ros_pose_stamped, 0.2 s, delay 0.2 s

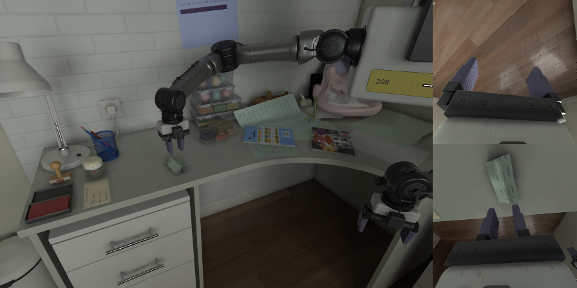R 382 -667 847, 0 0 -100, -80 59 0, 29. L 379 -7 731, 0 0 -100, 0 100 0, 94. Camera 978 -250 1263, -80 -35 -49, -40 92 0
right_pose: {position: {x: 0.3823, y: -0.6669, z: 0.8472}, orientation: {x: -0.451, y: 0.893, z: -0.001, w: 0.001}}
right_gripper: {position: 0.0290}
left_pose: {position: {x: 0.3787, y: -0.0066, z: 0.7312}, orientation: {x: 0.000, y: -1.000, z: 0.000, w: 0.001}}
left_gripper: {position: 0.0940}

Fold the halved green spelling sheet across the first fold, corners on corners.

right_pose: {position: {x: 0.3759, y: -0.6623, z: 0.7883}, orientation: {x: -0.479, y: 0.878, z: -0.001, w: 0.001}}
right_gripper: {position: 0.0221}
left_pose: {position: {x: 0.3794, y: -0.0065, z: 0.7314}, orientation: {x: 0.001, y: -1.000, z: 0.000, w: 0.000}}
